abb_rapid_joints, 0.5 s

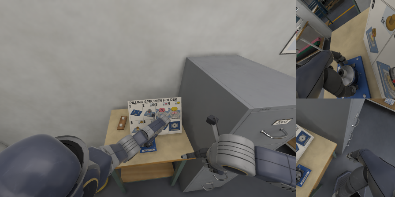R joints 29 95 -91 121 74 -86 156, 377 -30 320, 0 56 -83, 55 -70 -47, 96, tips 15 -12 123, 21 106 124, 4 106 125, -13 107 122, -28 104 102. L joints 6 45 -33 32 8 -107 154, 482 255 34, -1 0 -100, 79 -61 0, 66, tips 15 -6 124, 23 -87 126, 6 -87 125, -10 -40 66, -22 -39 59. Torso joints 736. Base. Camera 110 42 790, 69 38 -62, 48 -88 0
T_ROB_R: MoveAbsJ [28.8,94.6,-91.4,121.4,74.0,-85.9,156.4], vmax, fine, tool0;
T_ROB_R: g_MoveTo 96.0;
T_ROB_R: Set_thumb [15.0,-12.0,123.1];
T_ROB_R: Set_index [21.1,105.7,124.2];
T_ROB_R: Set_middle [4.0,106.2,125.3];
T_ROB_R: Set_ring [-12.5,106.7,121.6];
T_ROB_R: Set_little [-28.1,104.4,102.2];
T_ROB_L: MoveAbsJ [6.0,44.5,-32.9,32.4,7.8,-107.1,154.1], vmax, fine, tool0;
T_ROB_L: g_MoveTo 65.6;
T_ROB_L: Set_thumb [15.3,-6.2,124.4];
T_ROB_L: Set_index [23.3,-86.9,125.6];
T_ROB_L: Set_middle [6.4,-86.8,125.1];
T_ROB_L: Set_ring [-10.0,-40.0,65.7];
T_ROB_L: Set_little [-21.5,-38.7,59.5];
Set_torso [736.5];
Set_base [0.0,0.0,0.0];

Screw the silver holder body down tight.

T_ROB_L: g_MoveTo 53.9;
T_ROB_L: Set_thumb [14.4,-9.0,124.4];
T_ROB_L: Set_index [23.3,-78.2,125.6];
T_ROB_L: Set_middle [6.4,-76.6,125.1];
T_ROB_L: Set_ring [-10.0,-40.1,65.7];
T_ROB_L: Set_little [-20.9,-38.6,59.7];
